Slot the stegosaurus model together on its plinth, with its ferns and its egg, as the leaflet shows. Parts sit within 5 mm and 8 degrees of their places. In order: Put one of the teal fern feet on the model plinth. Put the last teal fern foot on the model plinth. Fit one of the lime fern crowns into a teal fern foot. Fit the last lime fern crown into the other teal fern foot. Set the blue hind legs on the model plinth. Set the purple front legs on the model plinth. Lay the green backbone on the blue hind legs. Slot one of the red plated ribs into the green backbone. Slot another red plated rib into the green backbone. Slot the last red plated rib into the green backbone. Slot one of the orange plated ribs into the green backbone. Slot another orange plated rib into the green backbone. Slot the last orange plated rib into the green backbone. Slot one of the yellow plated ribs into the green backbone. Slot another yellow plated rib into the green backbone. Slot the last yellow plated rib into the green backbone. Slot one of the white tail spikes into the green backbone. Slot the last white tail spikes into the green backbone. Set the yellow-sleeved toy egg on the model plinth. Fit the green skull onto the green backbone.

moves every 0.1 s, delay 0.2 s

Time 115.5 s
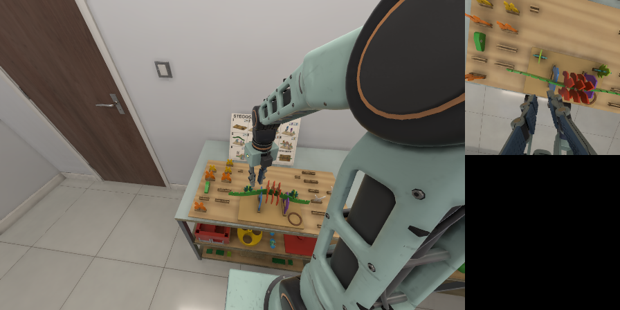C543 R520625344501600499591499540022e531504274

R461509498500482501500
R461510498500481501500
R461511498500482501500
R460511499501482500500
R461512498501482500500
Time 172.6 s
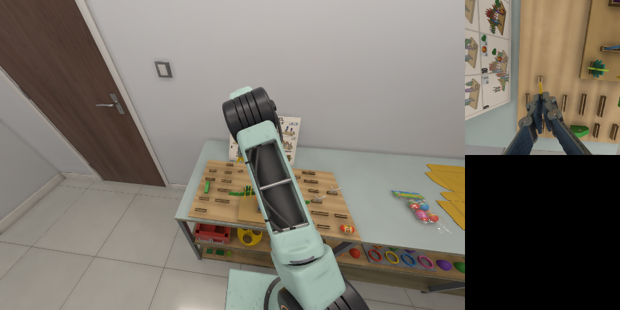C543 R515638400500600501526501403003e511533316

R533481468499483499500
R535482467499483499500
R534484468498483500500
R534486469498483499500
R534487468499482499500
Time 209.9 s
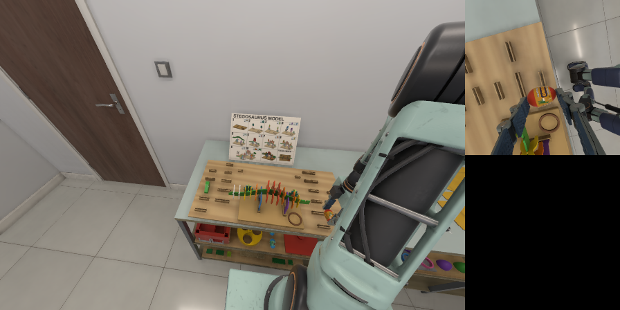C543 R597651323500600499494499400055e556511289

R488498502500482500500
R488498502500481500500
R488499502500481500500
R488500501500482501500
R488499501500482500500
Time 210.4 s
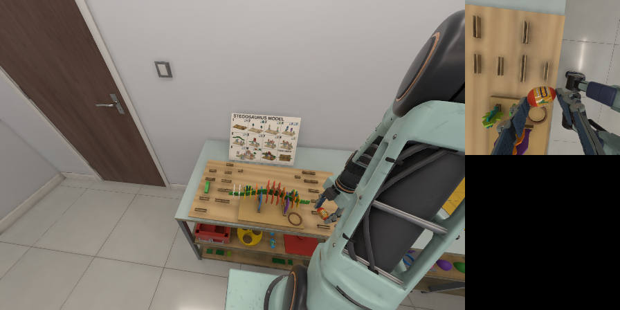C543 R590650324500600499529499404055e554510286

R488499502500481500500
R488500502500481500500
R489501502500482500500
R489501502500482500500
R489501501499482500500
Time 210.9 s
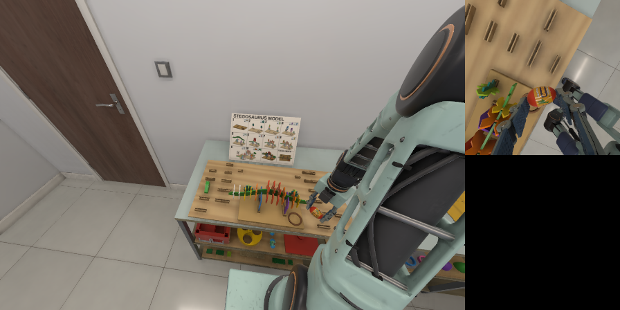C543 R584650325500600500561500420055e553509284

R489502501500482500500
R489502502500481500500
R490502502500481500500
R490503502500482500500
R490504501500482500500
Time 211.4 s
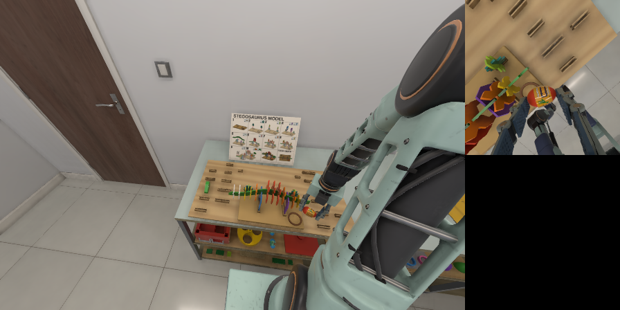C543 R578651326501600499584499446055e552508284

R490505501500481500500
R491506501500482500500
R493508501500483500500
R493513501500487500500
R494517501500492500500
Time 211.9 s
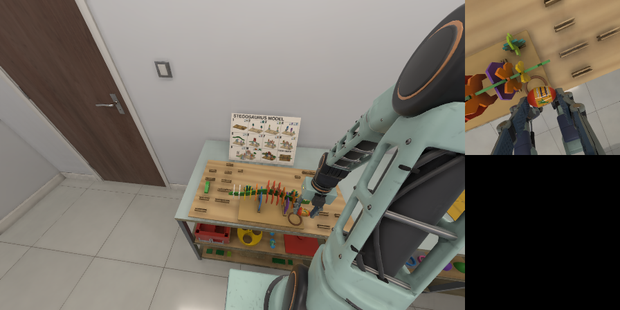C543 R573654327501600500598499478055e553509285

R496516500
R498513500500499500500
R500507500
hold
hold
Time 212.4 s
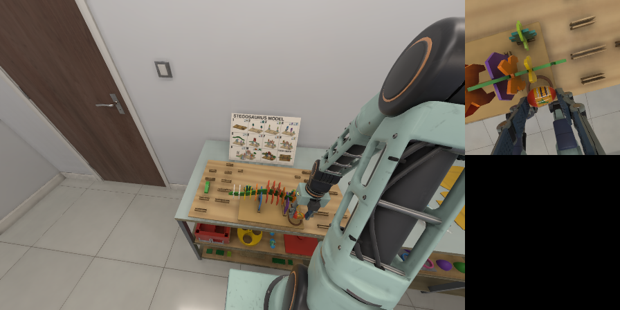C543 R572661327501600499599499486055e556512291

R500500500
hold
R499501501500500501500
R498502502
R498503502500500501500
R498504501500499501500
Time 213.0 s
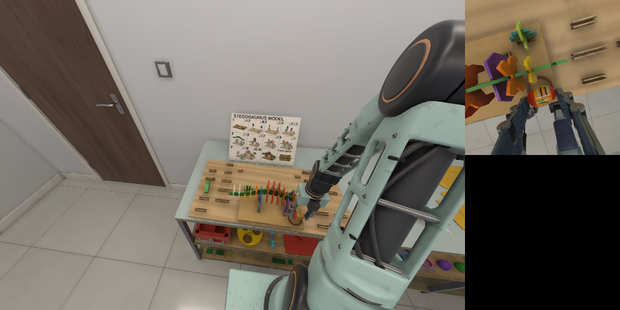C543 R571662327500600499599500485055e556513292

R500505500
R500505500
R500505500
R500505500
R500505500
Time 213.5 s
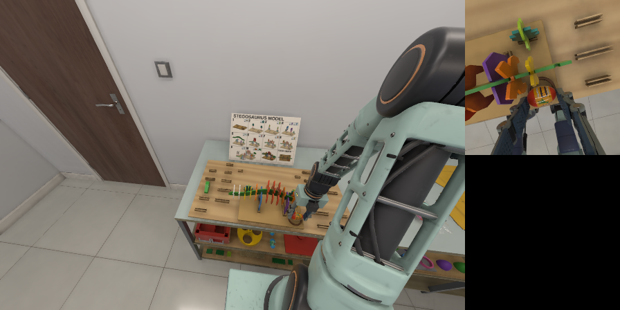C543 R571664327499600499599501486055e558514294

R500505500
R500505500
R500505500
hold
R500501500
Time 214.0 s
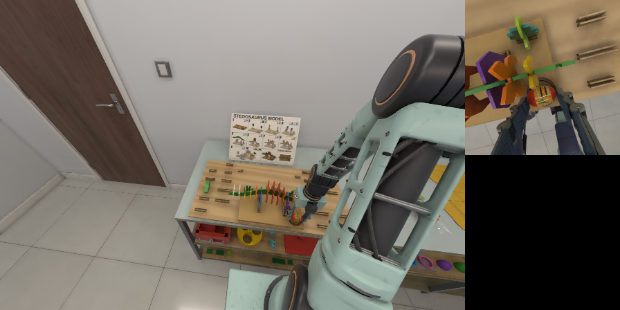C543 R571667327499600499599501486055e559516296

hold
hold
R500500500500500500515
R500500500500500500508
hold
hold
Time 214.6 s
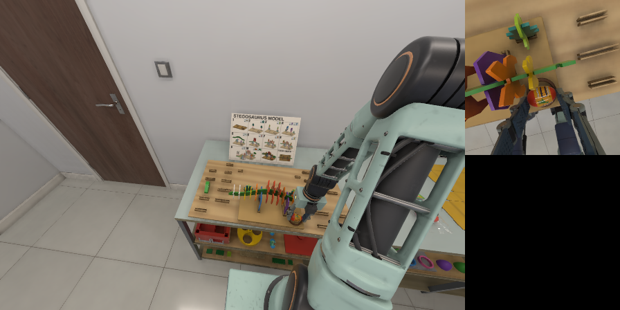C543 R571667327499600499599501486062e559516296

R500497500
R500490500
R500479500
R500467500
R498459500
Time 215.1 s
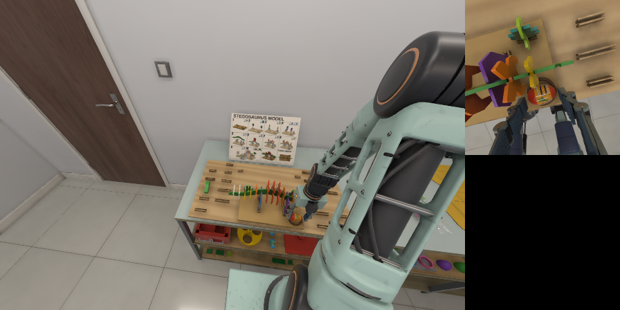C543 R571663327499600500599501486063e557513292

R495456502
R491459504499496500500
R488466505499489500500
R486473506499484500473
R485477507500482500500
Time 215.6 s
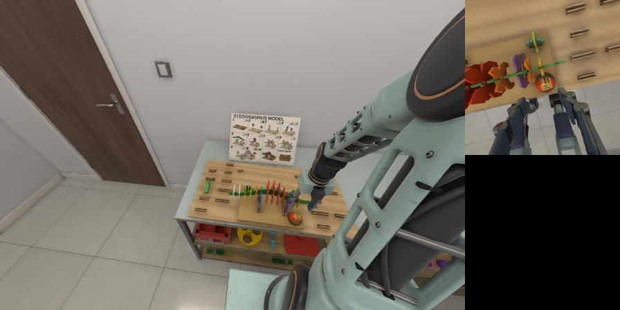C543 R568641329500600499600500494063e548505275

R483480508500481501500
R482484508500482501500
R481486508500482500500
R480487509500482500500
R480488509499482500500
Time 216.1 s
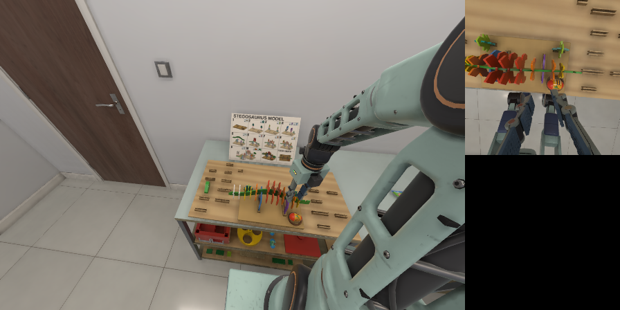C543 R558631333500600499596500528036e543503269

R480490509500482500500
R480491509500482500500
R479493509500482500500
R478494510500482500500
R478495510500482501500
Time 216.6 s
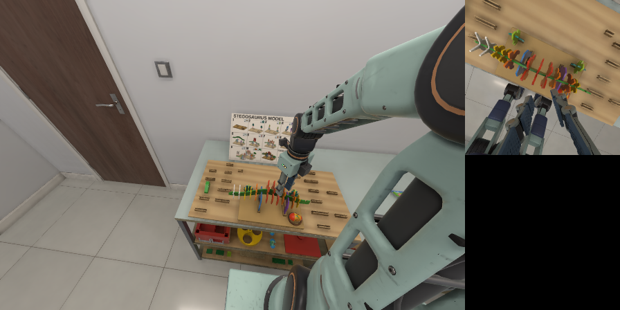C543 R548625338500600499581500558036e540503269

R478496509500482501500
R478496510500482500500
R477497510500482500500
R478498510500482500500
R478499509500482500500
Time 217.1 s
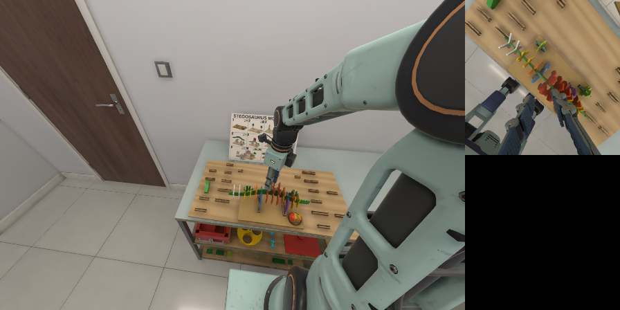C543 R536623343501600499557501582036e540503272

R477499510501482501500
R477500510501482501500
R477501510500482500500
R477502510500482500500
R478502510500482500500
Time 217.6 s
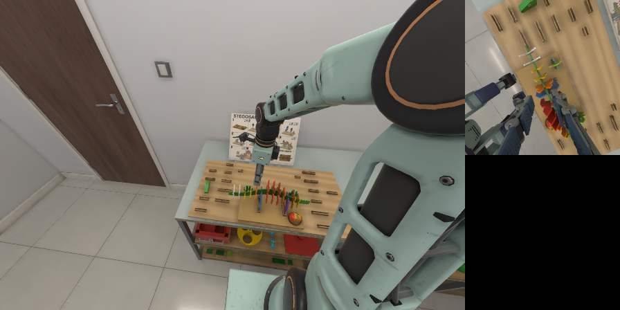C543 R523623349501600499526501597036e539505278

R478502509500482500500
R477503510501482501500
R477504510501483501500
R477504510500483500500
R477505510500482500500
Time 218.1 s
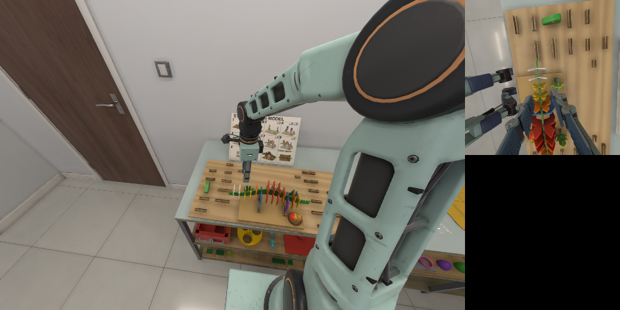C543 R511624354500600500492500600036e538507285

R477506510501482500500
R478506510501482500500
R478507510500482500500e501510519
R477508510500482501500
R479508509500482501500
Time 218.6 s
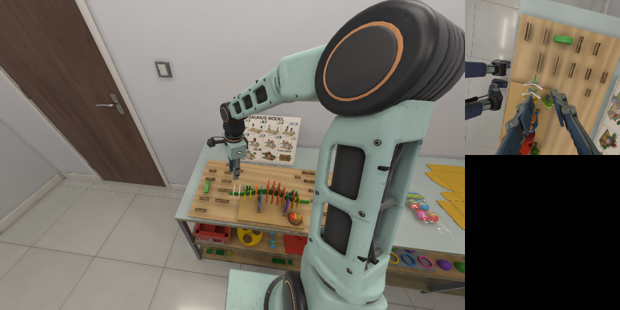C543 R499627360501600500459501591036e537512296

R478508509501482500500
R479509509501482500500
R479510509500482500500
R479511509500483501500
R479512509501482501500
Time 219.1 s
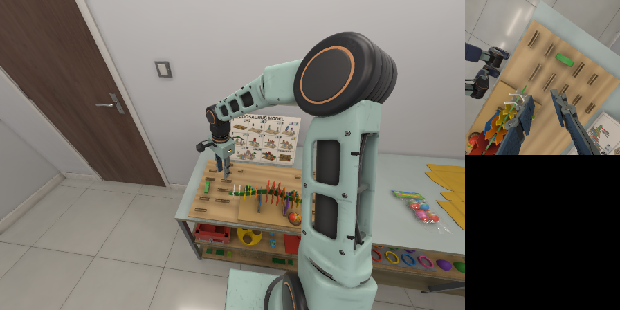C543 R488632365501600500431501572036e535519306

R480513509501482500500
R481513508500482500500
R481514508500482500500
R482516508501482501500
R483517507501482501500
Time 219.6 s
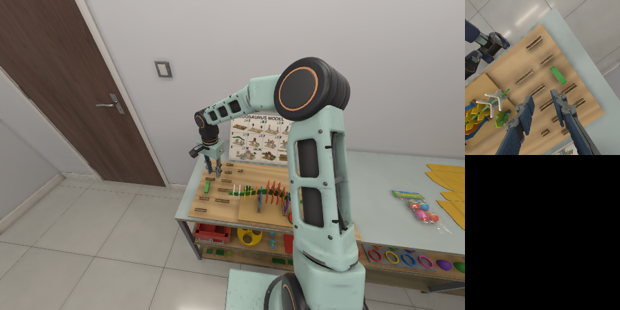C543 R477639369501600499410501544036e531527315

R484518507501482500500
R485520507500482500500
R487523506500486500500
R490526505501492501500
R493524503
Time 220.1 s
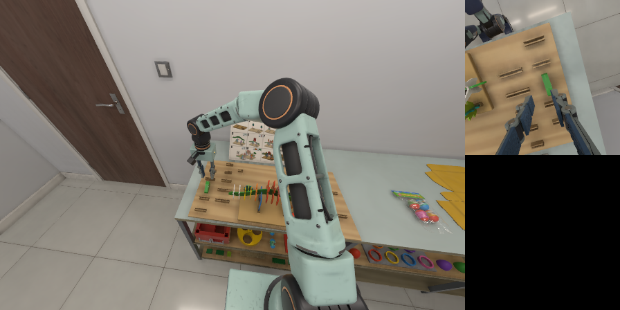C543 R468650373501600499401501514036e526538324

R496517501
R499510501500500500500
R500504501
R500501500
hold
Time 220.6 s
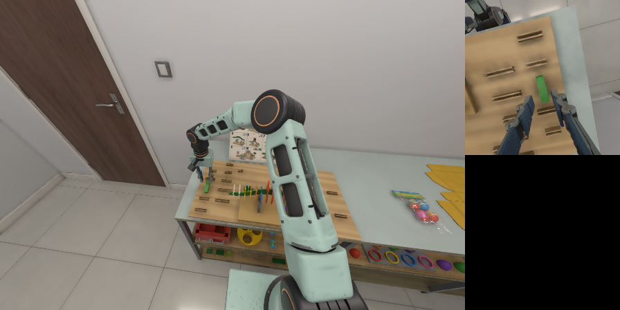C543 R466658374500600500401500510036e524542327

hold
R500504500
R500510500
R499517500
R498520500
R499520500
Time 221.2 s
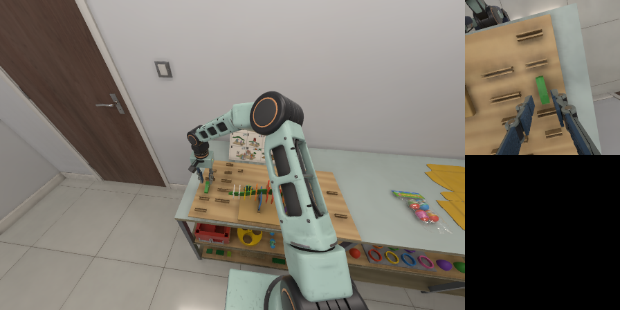C543 R466662374500600500401500511036e523545328

R500517500
R500511501
R500507500
hold
R500501500
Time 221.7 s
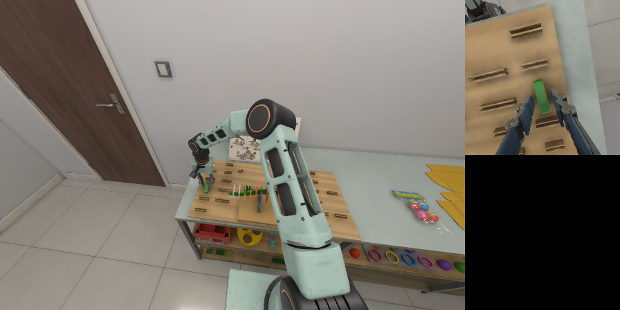C543 R466670374500600500401500511036e522549330

hold
R500500500500499500464
hold
hold
hold
hold
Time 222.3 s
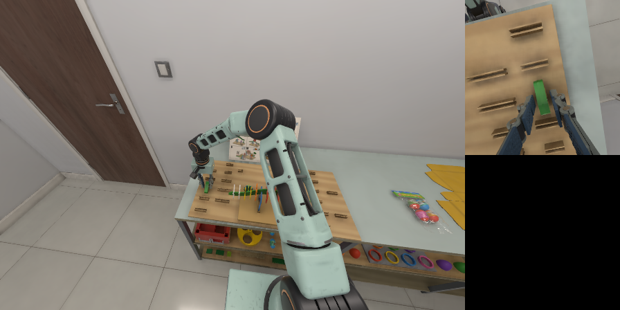C543 R466670374500600500400500510021e522549330

hold
R500496500
R500490500
R501480500
R503470499
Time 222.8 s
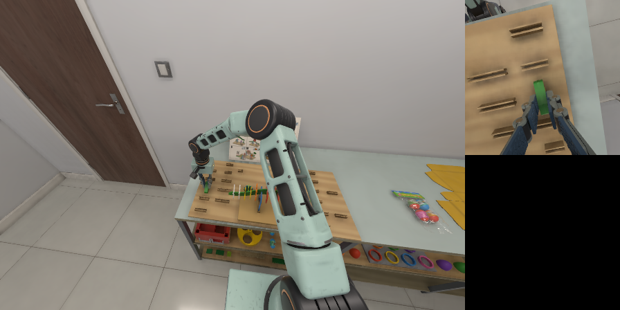C543 R466669374500600500400500510017e522548330

R505468498500502500500
R508473497500506499500
R509480497500511499500
R510483497499515499500
R512485497499518498500
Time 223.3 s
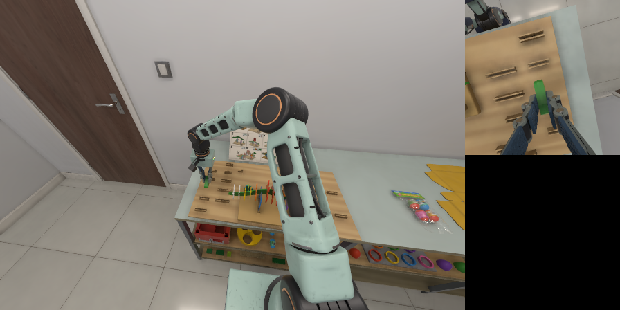C543 R468655373500600501401500516017e526538324

R512486497499518498500
R512487496499518498500
R513487496499518498500
R514488495499518499500
R515488495499519499500
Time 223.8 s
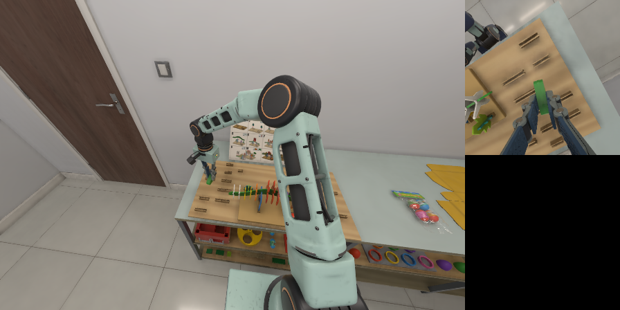C543 R475647371503600499412503547017e527532319

R515488495499519498500
R515488495499518498500
R515489495499518499500
R516489495498518499500
R516490495498518499500
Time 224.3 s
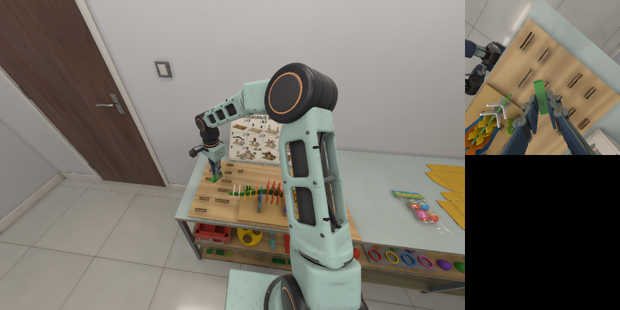C543 R483641369505600496433506574017e529525313

R515490496498518499500
R516490495498518499500
R516491495498518499500
R517491495499518499500
R516491494499518499500
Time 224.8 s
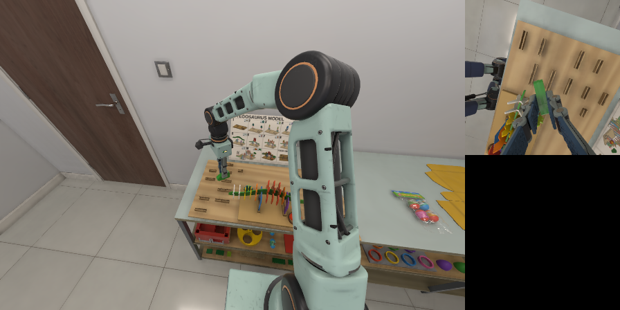C543 R491635366504600492463509592017e532521309

R516491494498518499500
R517492495498518499500
R517493495498518500500
R517492494498518500500
R518492494498518500500
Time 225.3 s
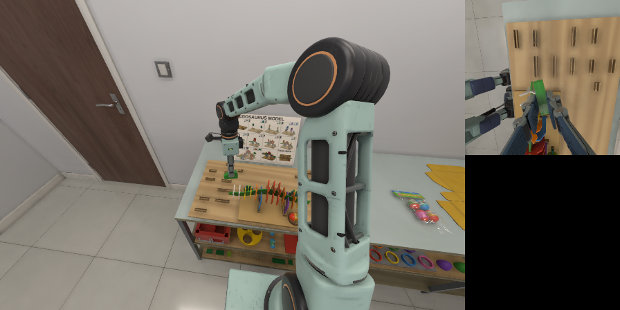C543 R500631363502599488496512599017e535517303

R517493495498518500500
R517493495498518500500
R517493495498518500500
R517493494498518500500
R518494494498519500500
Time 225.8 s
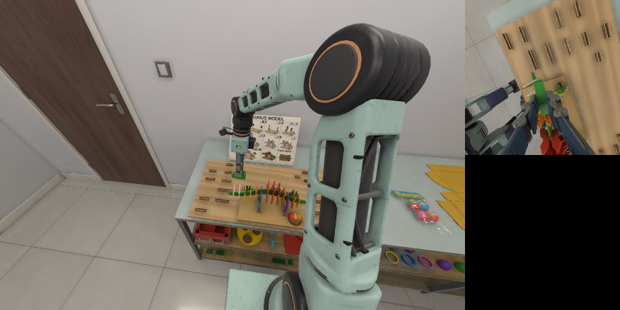C543 R509626360497599485530515594017e538514298

R517494495498518501500
R517494495498518501500
R518494494498518501500
R518494494498518500500
R518495495498518501500
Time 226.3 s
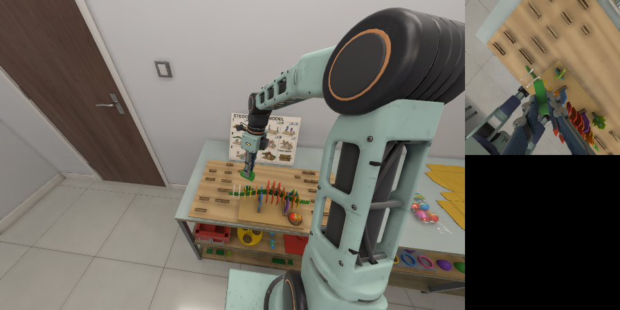C543 R519623357491598484560518578017e541511292

R517495495499518501500
R518496494499518501500
R518495494499518501500
R518496495499518501500
R517496495499518501500
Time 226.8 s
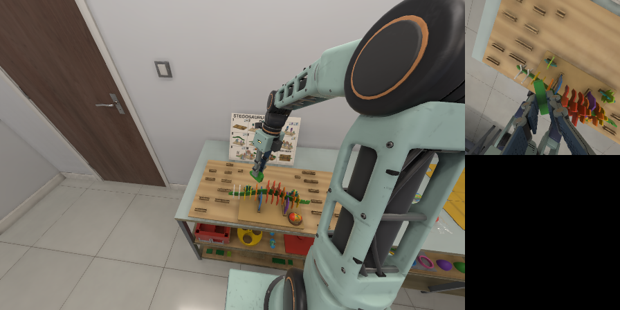C543 R528620353484598486583521552017e543508287

R517497494499518501500
R518496495499518502500
R518497495499518502500
R518497495499519502500
R517498494499518501500
